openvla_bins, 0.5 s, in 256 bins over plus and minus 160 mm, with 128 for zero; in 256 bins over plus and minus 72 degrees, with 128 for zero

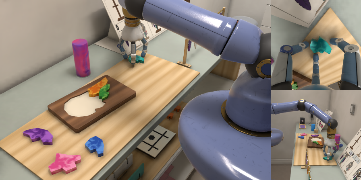R -12 -134 1208, 0 80 59, 90 26 -34, 57, tips 0 -31 147, 44 26 147, -24 13 147. Base. Camera 640, 0 -80 -60

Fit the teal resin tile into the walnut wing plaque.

128 128 128 128 128 128 55 128 128 128 126 128 127 131 127 127 128 128 128
